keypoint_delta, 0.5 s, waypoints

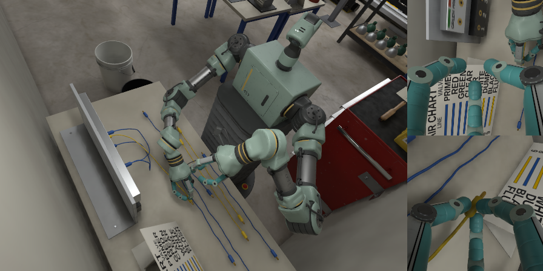R 130 940 312, 43 63 -64, -54 -39 -74, 10, tips 0 -14 146, 9 5 144, -12 9 146. L 125 677 306, -63 77 -5, 31 32 90, 26, tips 0 21 146, 18 -10 147, -18 -11 147. Base. Camera 1018, 17 83 54, 98 -20 0

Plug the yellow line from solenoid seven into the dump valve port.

R461429602437498464439506488t500502498i501501500m502497499 L500500501498499495501501503t500500500i500500499m499500499 B500500500
